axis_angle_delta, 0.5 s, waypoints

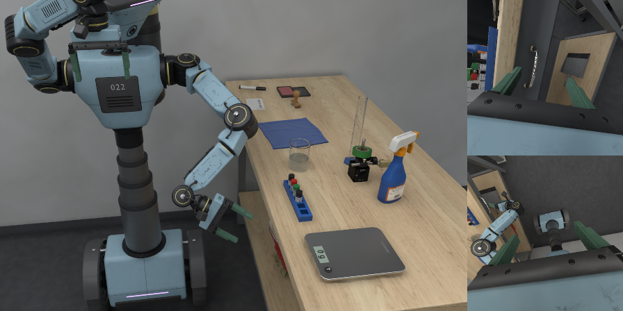R 422 11 572, 0 0 -100, 0 -100 0, 110. L 487 365 77, 31 84 -45, 0 -48 -88, 90. Camera 1503 195 951, -85 12 -51, 14 99 0

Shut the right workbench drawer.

right position: 0.0 0.0 0.0
left position: 0.0 -0.5 0.2; rotation: -0.97 0.16 0.19 1.6
